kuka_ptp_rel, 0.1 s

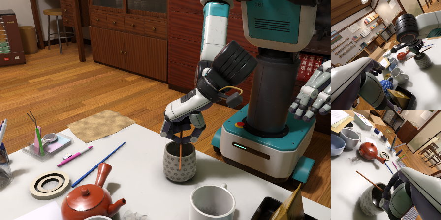R joints 56 -13 -33 90 -35 -115 72, 639 1 457, 0 0 -100, 59 -81 -1, 0, tips 18 40 104, 20 53 103, 7 32 73, -8 29 67, -17 31 59. L joints 39 25 19 132 56 -94 -14, 570 250 593, 25 -15 -96, -81 50 -29, 93, tips 15 10 122, 21 -103 119, 4 -105 123, -13 -106 119, -28 -102 98. Torso joints 7. Camera 1083 308 817, -70 -56 -45, -63 78 1

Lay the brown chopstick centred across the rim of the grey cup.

R: PTP_REL {A1 0.13, A2 0.71, A3 -0.66, A4 0.29, A5 1.08, A6 -0.05, A7 0.97}
